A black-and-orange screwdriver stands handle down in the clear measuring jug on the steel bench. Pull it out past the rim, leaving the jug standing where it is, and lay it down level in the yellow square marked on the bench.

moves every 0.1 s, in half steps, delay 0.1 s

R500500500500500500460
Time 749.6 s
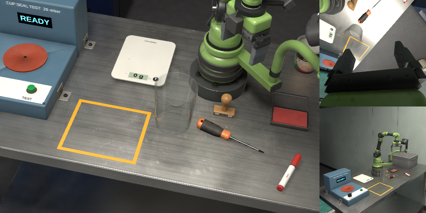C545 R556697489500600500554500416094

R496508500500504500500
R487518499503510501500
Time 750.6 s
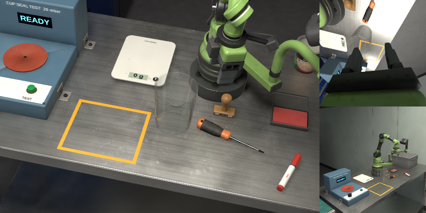C545 R547721491493599510514511402054

R512608519506548515500
R514610518506548515500
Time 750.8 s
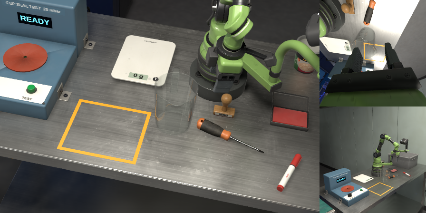C545 R548730492490599513500513401054

R515608520504548516500
R517608519505548517500
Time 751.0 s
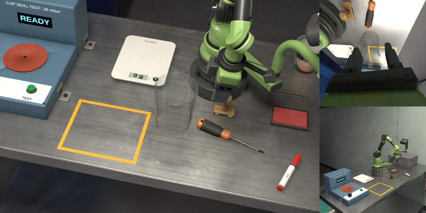C545 R549739494488598517486515402054

R519608520503548518500
R520608522503546518500
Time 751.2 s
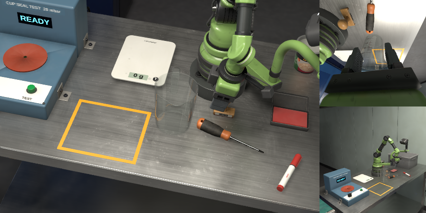C545 R550748495485597520472515405054

R518596521502538514500
R512576519500528511500
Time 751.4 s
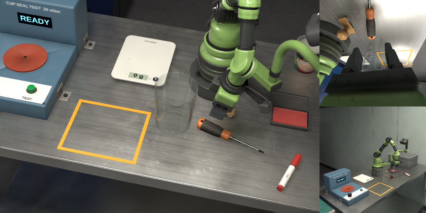C545 R552758498483596523458514410054

R505550513501518506500
R503526507
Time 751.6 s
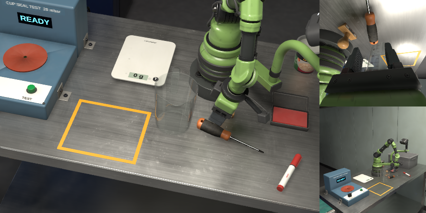C545 R553761498482595524454514412054

hold
hold
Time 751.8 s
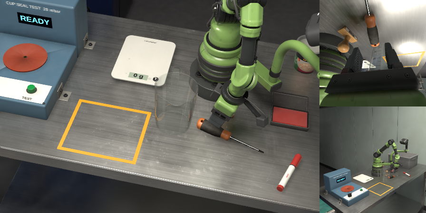C545 R553763499482595525453514413054

hold
R500502500
R498512501
R495524504
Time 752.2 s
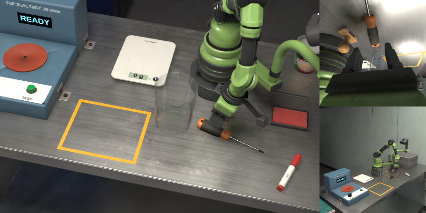C545 R553763499482595525453514413054

R491542508
R488556512
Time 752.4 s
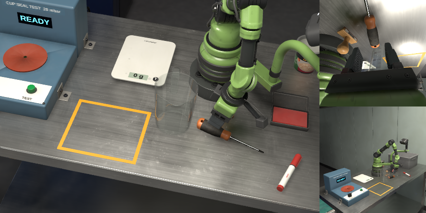C545 R552765499482595525453514413054

R488562514
R488560514
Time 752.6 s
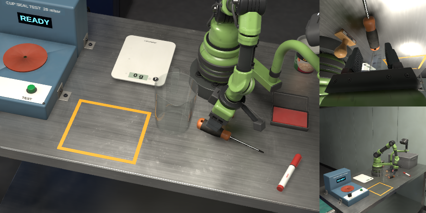C545 R551770500482595525453514413054

R489552511
R491542510
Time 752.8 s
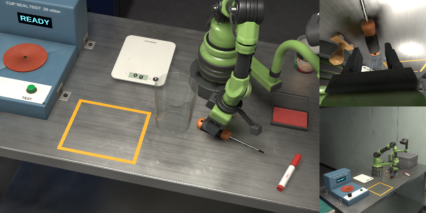C545 R550775501482595525453514413054

R494530507
R495520504
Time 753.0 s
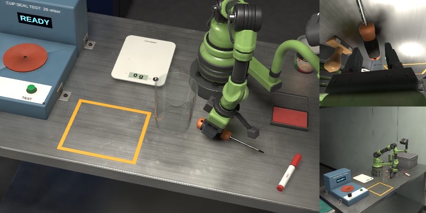C545 R550778502482595525453514413054

R496512502
hold
